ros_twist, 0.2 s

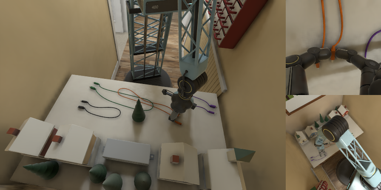R 665 -54 12, 1 0 -100, -68 74 0, 7, tips 0 -17 158, 30 124 157, 0 14 160, -30 124 157. Base. Camera 923 -321 676, -52 15 -84, 24 97 2

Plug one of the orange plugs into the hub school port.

twist: {linear: {x: -0.028, y: 0.035, z: 0.020}, angular: {x: 0.00, y: 0.00, z: 0.00}}
gripper: {position: 0.000}
thumb: {thumb_x: 0.000, thumb_y: 0.021, thumb_z: -0.005}
index: {index_x: 0.000, index_y: -0.030, index_z: 0.025}
middle: {middle_x: 0.000, middle_y: -0.027, middle_z: -0.015}
ring: {ring_x: 0.000, ring_y: -0.031, ring_z: 0.025}
cmd_vel: {linear: {x: 0.000, y: 0.000}, angular: {z: 0.00}}
